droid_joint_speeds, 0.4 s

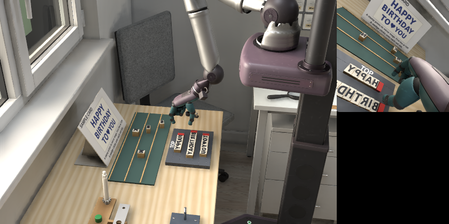R joints 24 82 2 119 -20 -55 -14, 378 -51 78, 0 0 -100, 99 13 0, 32, tips 15 14 125, 15 79 126, 6 44 74, -10 40 66, -22 39 59. Torso joints 915. Base. Camera 11 1352 986, 25 -82 -51, -96 -29 0

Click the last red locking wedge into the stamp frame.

[0.20, -0.39, -0.09, 0.28, -0.28, 0.10, 0.06, 0.44, 0.000, -0.030, 0.000, 0.000, 0.032, 0.001, 0.000, 0.000, 0.000, 0.000, 0.000, 0.000, 0.000, 0.000, 0.000, 0.001, 0.000, 0.000, 0.000]
